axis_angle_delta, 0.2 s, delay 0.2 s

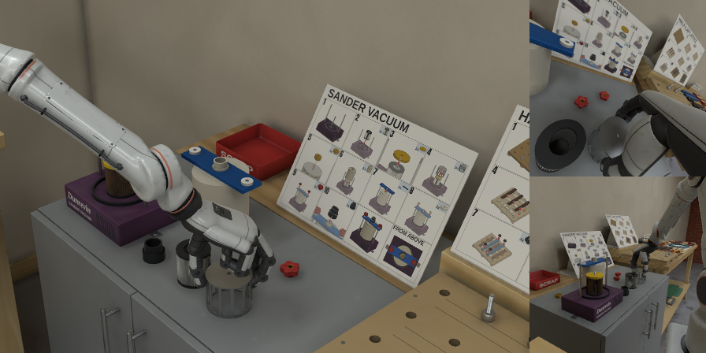R 387 -566 66, 0 1 -100, 70 -71 -1, 77, tips 22 14 176, 34 112 178, 9 113 178, -14 61 80, -31 59 72. Base. Camera -686 -1413 1114, 70 50 -51, 59 -81 1

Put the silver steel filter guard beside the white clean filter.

position: 0.0 0.1 0.0; gripper: 8.2; thumb: 0.0 -0.3 0.0; index: 0.0 0.3 0.0; middle: 0.0 0.3 0.0; ring: 0.0 0.0 0.0; little: 0.1 0.0 0.0
base: 0.0 0.0 0.0
